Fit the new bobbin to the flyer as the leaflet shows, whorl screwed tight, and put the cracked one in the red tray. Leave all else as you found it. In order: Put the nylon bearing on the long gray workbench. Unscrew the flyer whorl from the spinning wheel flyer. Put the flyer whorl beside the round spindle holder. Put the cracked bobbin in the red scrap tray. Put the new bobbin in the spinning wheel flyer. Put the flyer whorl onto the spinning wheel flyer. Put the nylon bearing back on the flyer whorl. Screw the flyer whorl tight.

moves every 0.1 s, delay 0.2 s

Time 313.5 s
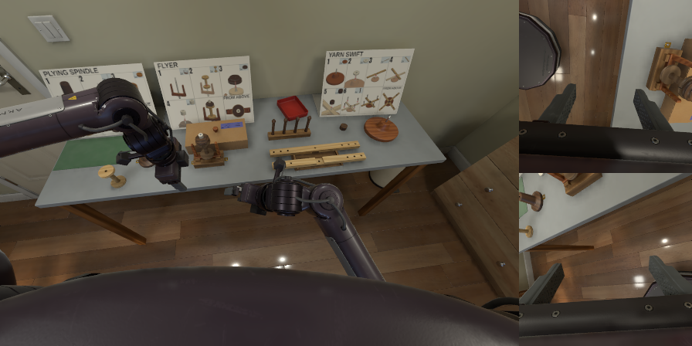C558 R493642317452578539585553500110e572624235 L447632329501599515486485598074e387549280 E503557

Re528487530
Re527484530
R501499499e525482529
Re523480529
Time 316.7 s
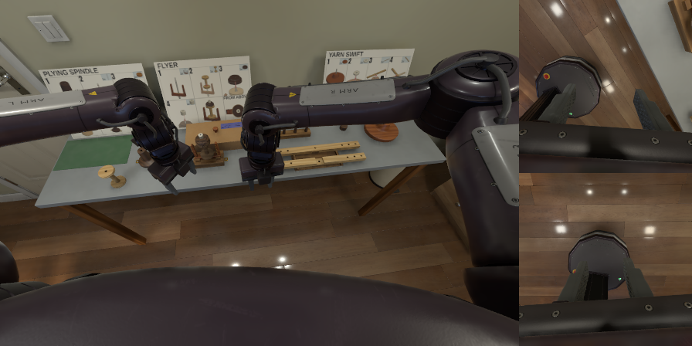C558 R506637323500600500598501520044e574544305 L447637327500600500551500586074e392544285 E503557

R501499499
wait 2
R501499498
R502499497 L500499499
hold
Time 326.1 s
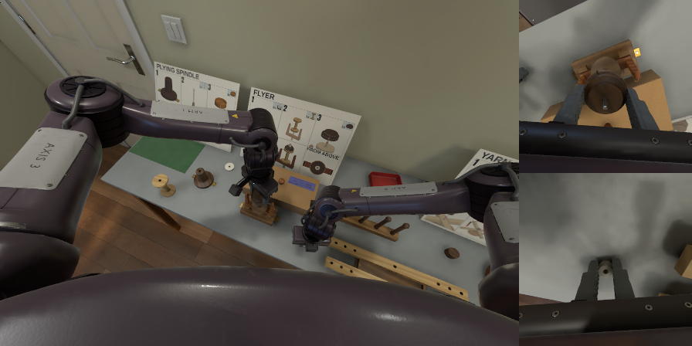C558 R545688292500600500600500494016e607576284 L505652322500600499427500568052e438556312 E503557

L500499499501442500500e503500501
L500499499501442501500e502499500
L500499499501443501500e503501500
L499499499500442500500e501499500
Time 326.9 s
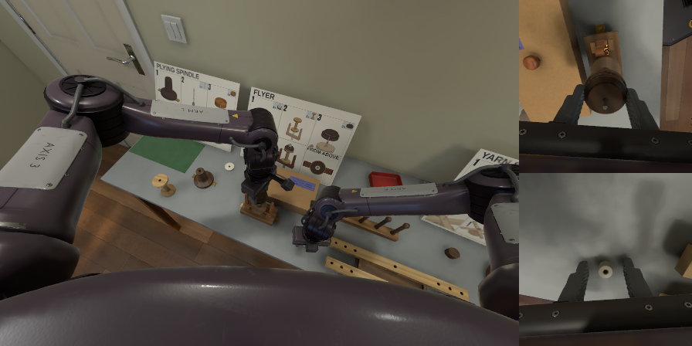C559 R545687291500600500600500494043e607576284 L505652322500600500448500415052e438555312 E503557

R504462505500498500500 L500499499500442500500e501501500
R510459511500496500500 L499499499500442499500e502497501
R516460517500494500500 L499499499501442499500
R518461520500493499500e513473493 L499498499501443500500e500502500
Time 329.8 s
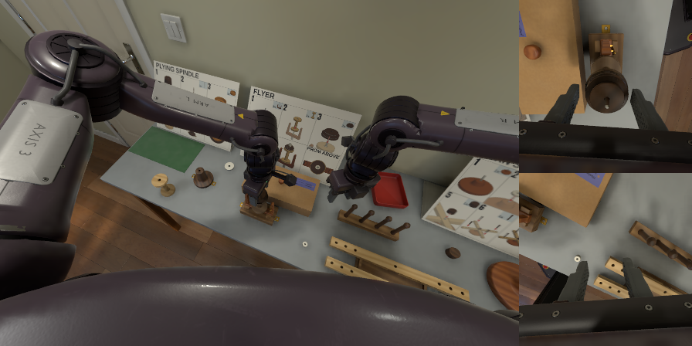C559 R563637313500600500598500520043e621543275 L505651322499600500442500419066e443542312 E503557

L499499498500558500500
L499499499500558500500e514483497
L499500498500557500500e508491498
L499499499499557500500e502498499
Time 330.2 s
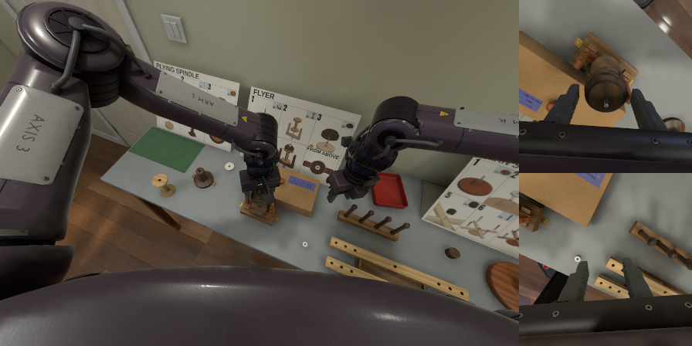C559 R563637313500600500598500520043e621543275 L505651322499600500400499494066e448535311 E503557

L498499499499558500500e501499499
L498499500500558499500e500499500
L498499499500558500500e500501501
L499499499500557500500e499503501
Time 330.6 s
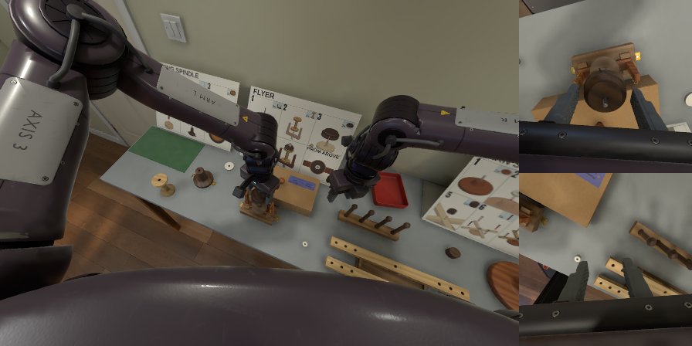C559 R563636313500600500598500520043e621542275 L505651322499600500432500574066e450531310 E503557

L500500499500557500500e501501500
L499500499500558500500e502500500
L499499499500558500500e502499500
L499500500499558500500e503500500
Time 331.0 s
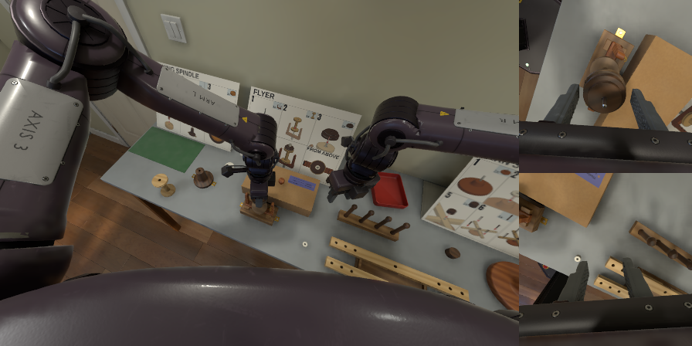C559 R563637313500600500598500520043e621543275 L505651322499600501514500599066e450531310 E503557

L499500500499557500480
L499500499500548500500
L498499498500534500500
L498499498500506500500
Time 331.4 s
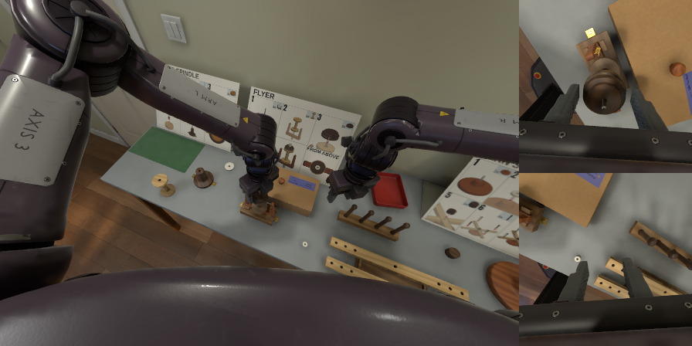C559 R563637313500600500598500520043e621543275 L505651323500600500584500554066e452530310 E503557

L499499499501477500500
L499499499501457500500
L499499499500446499500
L499499499500443499500
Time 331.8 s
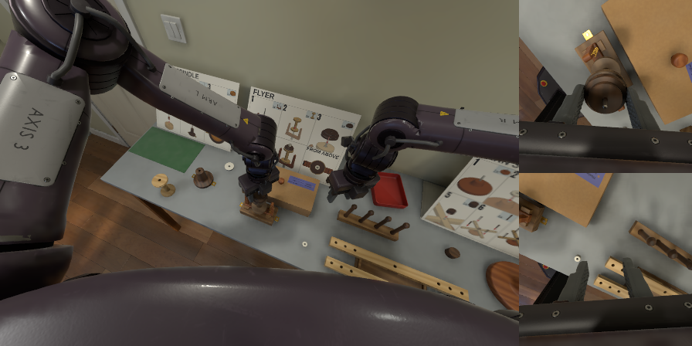C558 R563637313500600500598500520043e621543275 L504651322499600501581500559053e452529310 E503557

L500499499501443500500
L500499499501442500490
L500499499501442500500
L500499500501442499500
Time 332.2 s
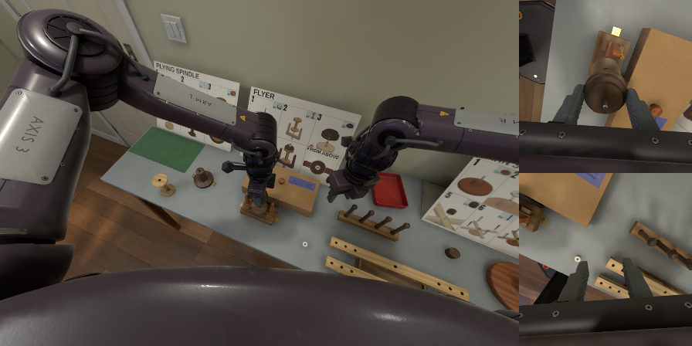C559 R563637313500600500598500520043e621543275 L505651322499600500507500600053e447536311 E503557

L500500500501442499500e492516501
L499500499501443500500
L499500499501443500500
L498500499500442500500
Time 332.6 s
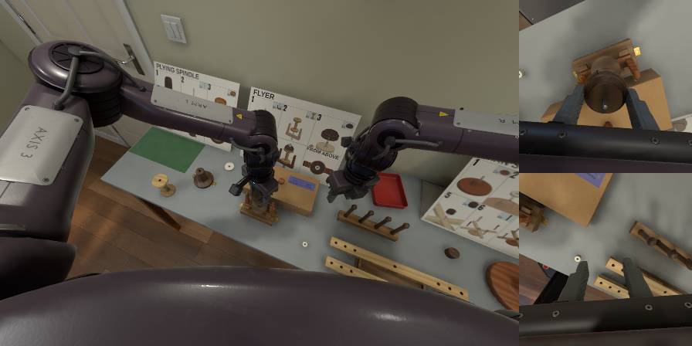C559 R563637313500600500598500520043e621543275 L505652322500600500427500568053e442545312 E503557

L498500499500442500500
L499500499501442500500e496514499
L500500498501442500500
L500500498500443500500e501506500
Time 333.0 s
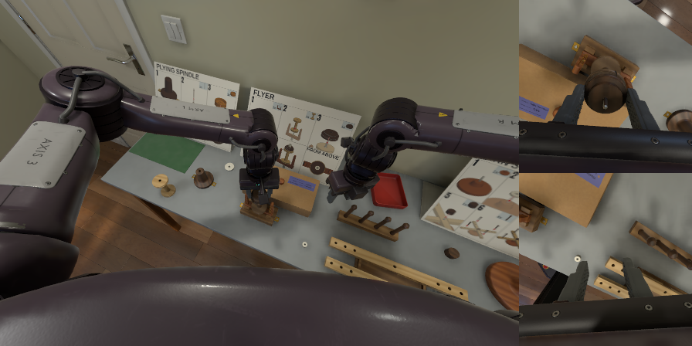C559 R563637313500600500598500520043e621543275 L505652322500600500401500486053e438552312 E503557

L500499499500443499500e500502500
L500499499500442499500e501499500
L500499499500442499500e501501500
L499500499501442500500e501500500
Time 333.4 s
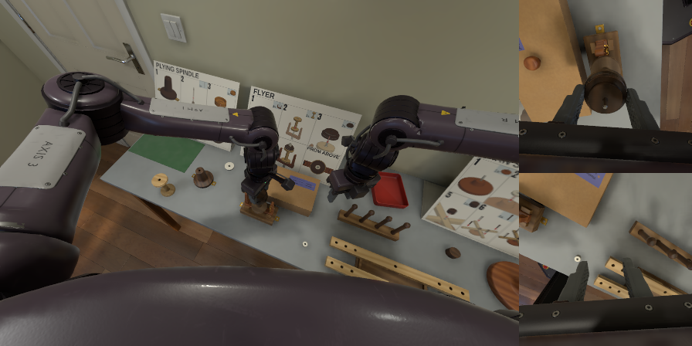C559 R563636313500600500598500520043e621543275 L505651322499600500448500415053e438555312 E503557

L498499499501442500500e500501500
L498499499500443500500e500498500
L499499499500443500500e500502500
L499499499500442500500e501501500
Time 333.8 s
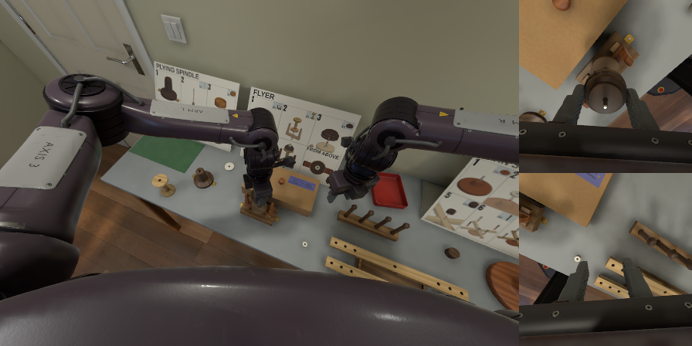C559 R563637313500600500598500520043e621543275 L505651323499600501523501403053e438555312 E503557

L499499498501444499514e500501500
L499500498501452500513
L499500498500463500500
L499500499500479499500
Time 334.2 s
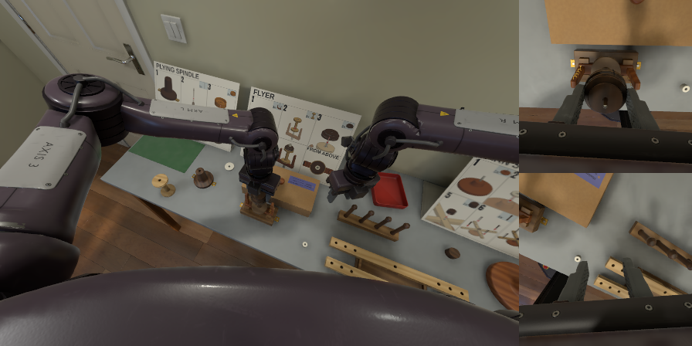C559 R563637313500600500598500520043e621542275 L505651322499600501593501463053e438555312 E503557

hold
L499499499
hold
hold
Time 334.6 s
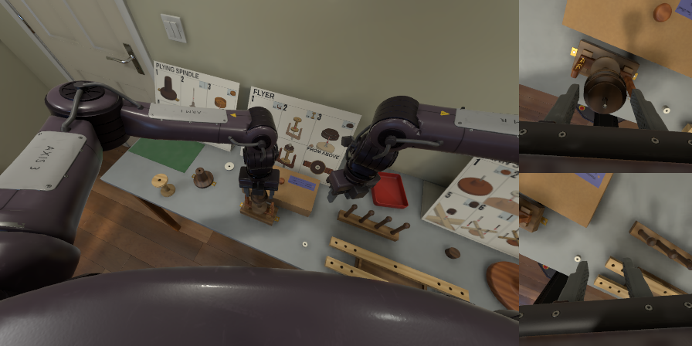C559 R563637313500600500598500520043e621542275 L505651322500600501599500489066e436558311 E503557

hold
L499499499500515500500
L499499499500531500500e506490502
L499499499500544500500
L499499499500553500500
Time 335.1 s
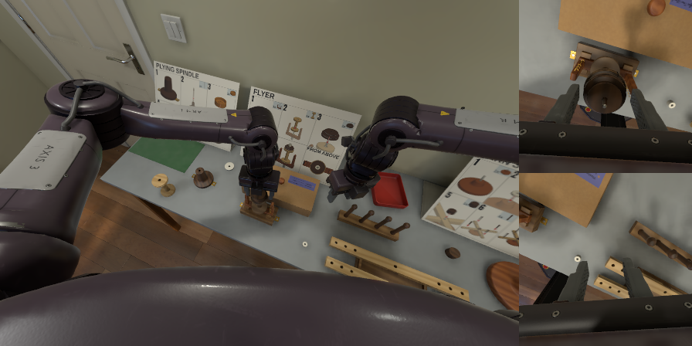C559 R563637313500600500598500520043e621542275 L505651322500600500596500473066e437557311 E503557

L499499499500557500500e507485502
L499499499500557500500
L499499499500558500500
L499499499500558500500e509484500
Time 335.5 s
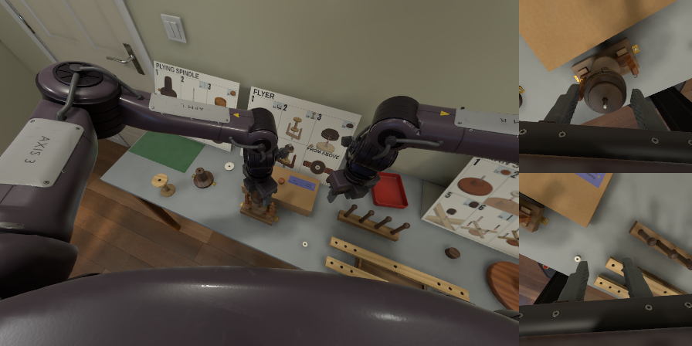C559 R563637313500600500598500520043e621543275 L505651322500600500547500412066e439551312 E503557

L499499499500558500500
L499499498500558500500
L499499499500557500500e511483500
L499499499500557500500
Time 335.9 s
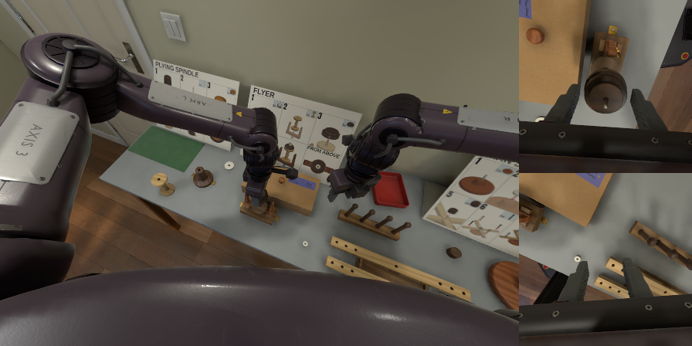C559 R563635313500600500598500520043e621542275 L505649322500600500461500408066e442542312 E503557

L499499500500558500500
L498501498500558500500e513484497
L499499499500558500500
L499499499500558500500e510489497
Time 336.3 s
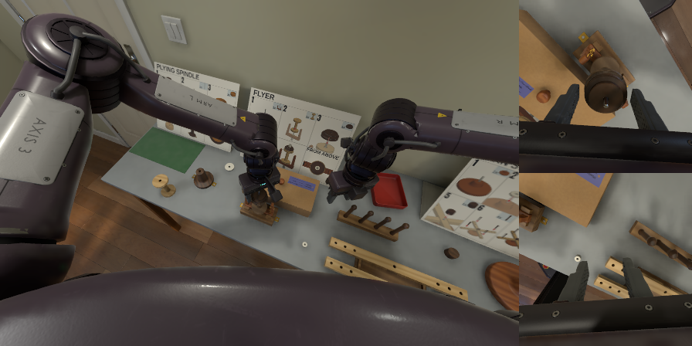C559 R563638313500600500598500520043e621543275 L505652322500600500404499472066e446537312 E503557

L499499499500557500500e503498499
L498499499500557500500e499503501
L498499499500558500500e499502501
L499500499499558500500e500503501
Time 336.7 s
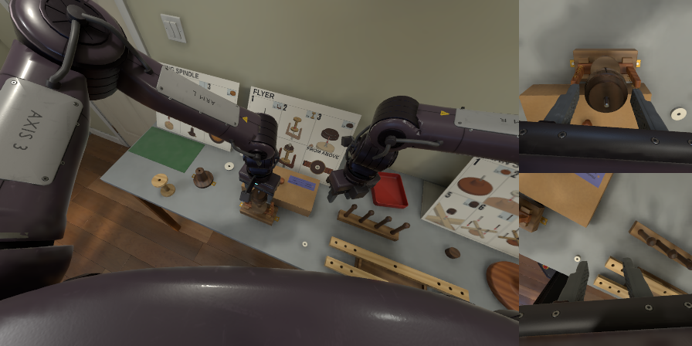C559 R563637313500600500598500520043e621542275 L505651322499600500418499557066e450531310 E503557

L500500499499557500500e503500500
L500499499500557500500e502499499
L499499499500558500500e499502500
L499499499500558500500e498503501
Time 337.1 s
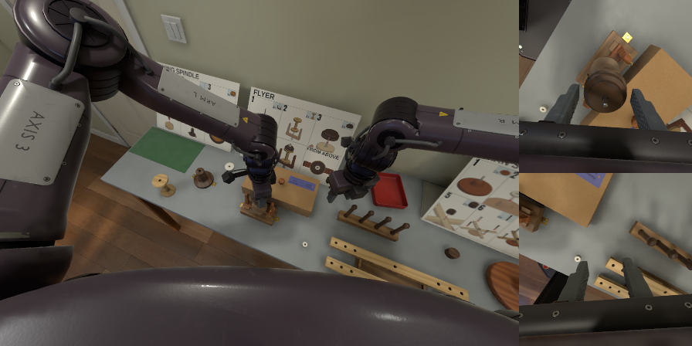C559 R563637313500600500598500520043e621543275 L505651322499600500492500600066e450532310 E503557

L498499500500558500500e503498500
L498500499499556500480
L499500499499548500500
L500499499500535500500
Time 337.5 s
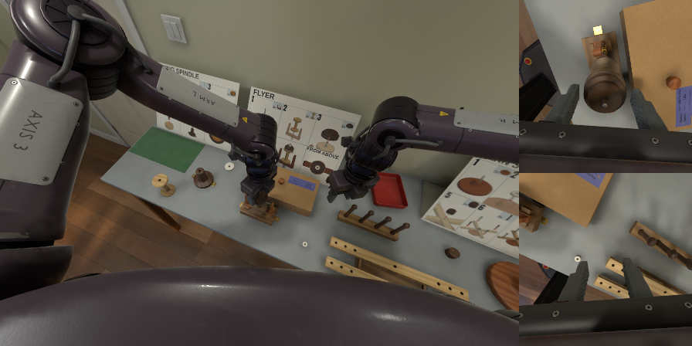C559 R563637313500600500598500520043e621543275 L505651322499600500572500569066e450531310 E503557

L499499499500506500500
L499499499500477500500
L499499499501457499500
L499499499501446499500
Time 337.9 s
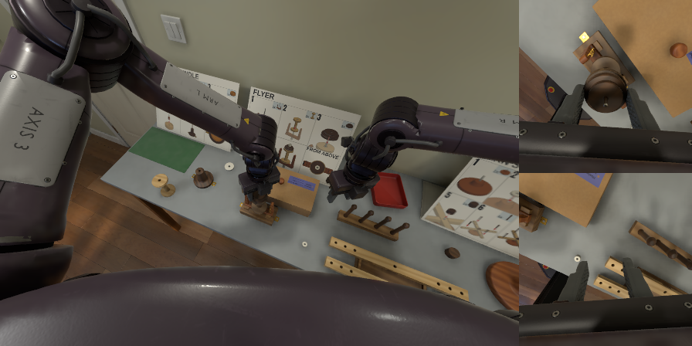C558 R563637313500600500598500520043e621543275 L504651322499600500589501545053e453528309 E503557

L499499499500443500500
L499499500500442500490
L499499500501442500500
L499498499501442500500
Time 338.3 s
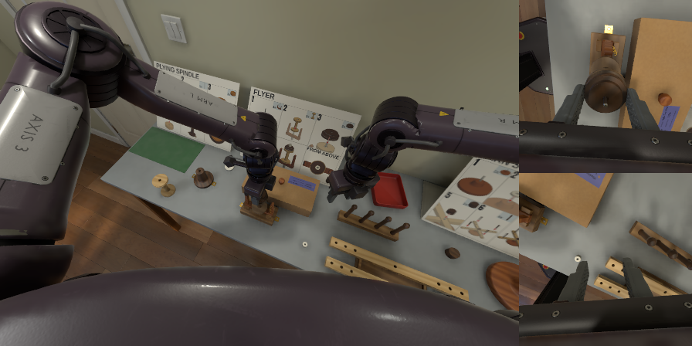C559 R563637313500600500598500520043e621543275 L505651322499600500529500596052e448535311 E503557

L499499499501443499500e492515501
L500499499501443499500
L499499499500442500500
L499499499500442500500
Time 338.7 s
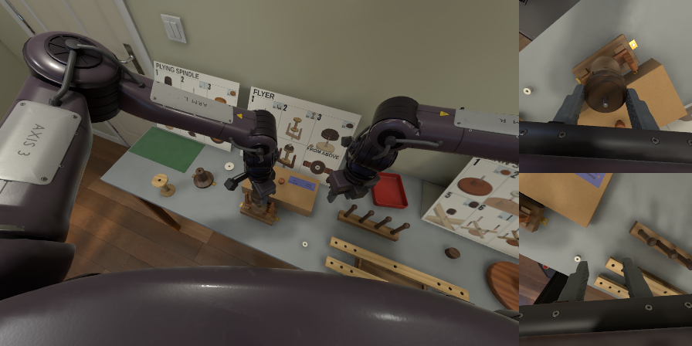C559 R563637313500600500598500520043e621542275 L505651322500600500444500583052e443542312 E503557

L499499498501443500500
L499499498501443500500e497514500
L499499499500442500500
L499499499500442500500
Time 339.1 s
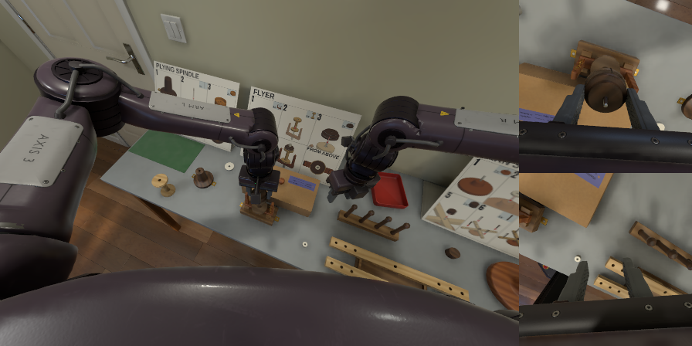C559 R563637313500600500598500520043e621542275 L505651322500600500400499509052e439550312 E503557

L499499499500442500500e501504500
L499499499501443499500
L499499499501443500500e501498500
L500499499500442500500e502499500
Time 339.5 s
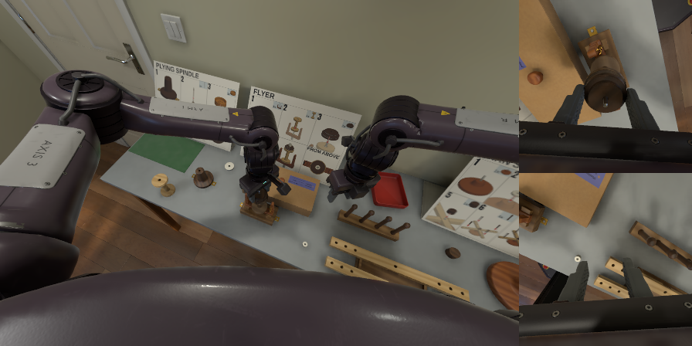C559 R563636313500600500598500520043e621542275 L505650322499600500423499436052e438554312 E503557

L500499499500442499500e500498500
L499499499501442499500
L499499499501442500500e500500500
L499499499500442500500e501499500
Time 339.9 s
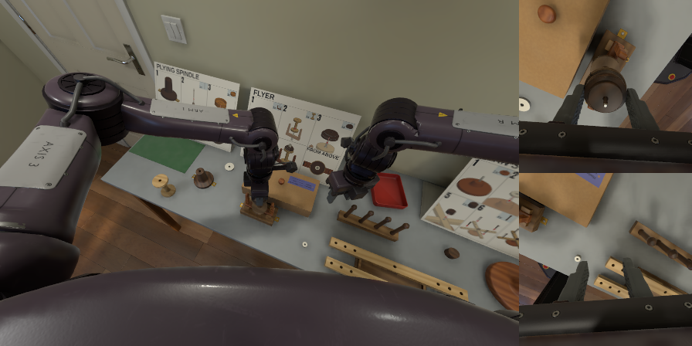C559 R563638313500600500598500520043e621543275 L505651322500600500512500401052e438555312 E503557

L499499499500443500500e501498500
L498499499501444500514e499501500
L499500499501452500500
L499500499500463500500
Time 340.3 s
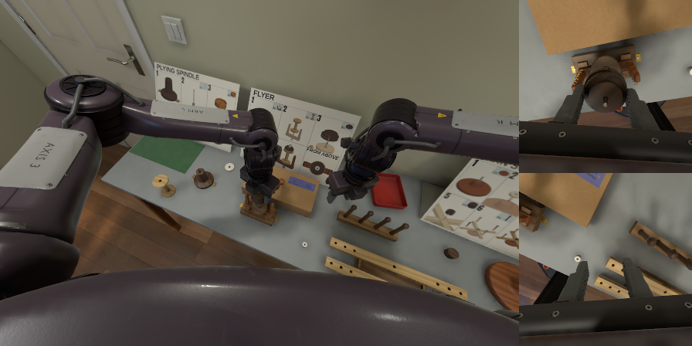C559 R563638313500600500598500520043e621543275 L505652322500600500578500437052e438556312 E503557

L499500499500479500500
hold
hold
hold
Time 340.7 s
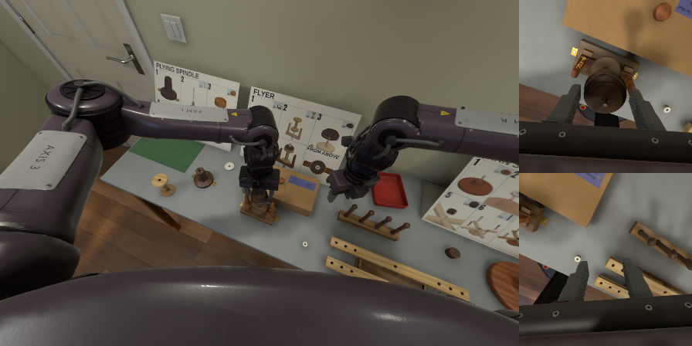C559 R563637313500600500598500520043e621542275 L505651322499600500599501489066e437557311 E503557

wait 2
L499499499500515500500
L499499499500531500500e502490501
L499499499500544500500
L499499499500553500500
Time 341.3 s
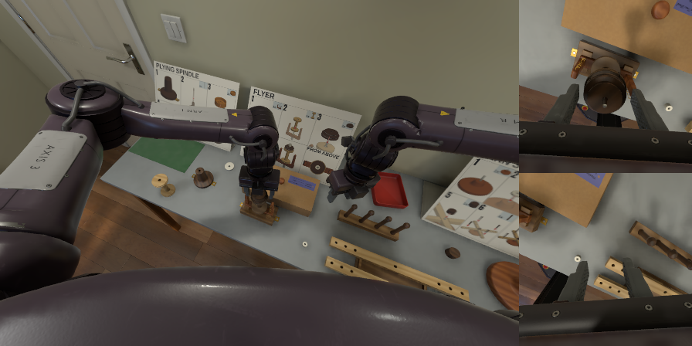C559 R563637313500600500598500520043e621542275 L505651322499600500598501480066e437557311 E503557

L499500498500557500500e506484501
L499499499500558500500
L499499500500558500500
L499499499499557500500e508485500
